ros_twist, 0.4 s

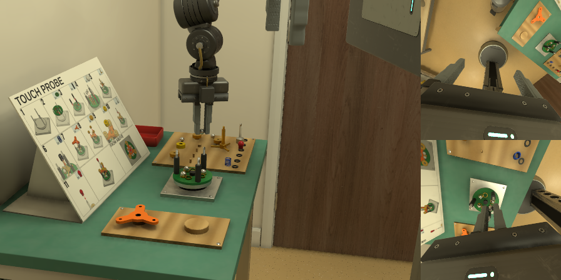R 403 -335 138, 1 -1 -100, -100 -6 -1, 13. L 366 128 452, 0 0 -100, 0 -100 0, 110. Camera 638 967 592, -18 -92 -34, -98 18 3

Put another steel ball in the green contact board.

right_twist: {linear: {x: 0.008, y: 0.072, z: -0.065}, angular: {x: 0.00, y: 0.00, z: -0.08}}
right_gripper: {position: 0.010}
left_twist: {linear: {x: 0.000, y: 0.000, z: 0.000}, angular: {x: 0.00, y: 0.00, z: 0.00}}
left_gripper: {position: 0.110}
